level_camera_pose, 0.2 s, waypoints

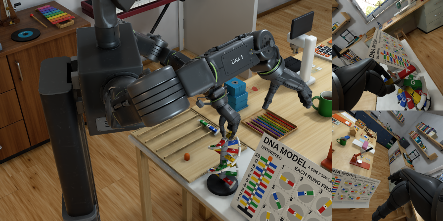R 271 659 936, 0 100 0, 98 0 18, 81, tips 13 -10 103, 18 89 104, 3 89 105, -11 90 102, -24 88 86. L 184 1038 1280, -7 99 -11, -84 0 55, 7, tips 12 -25 105, 14 -51 106, 5 -38 53, -9 -36 47, -18 -35 42. Base. Camera 1266, -2 58 81, 100 4 0
R568665484500600500598500518081t500500500i500500500m500500500r500500500l500500500 L546759570493599489416500555007t500500500i500500500m500500500r500500500l500500500 B500500500

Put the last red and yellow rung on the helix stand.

L546759570493599489416500555012t500505500i499494500m500501501r500501501l500501501
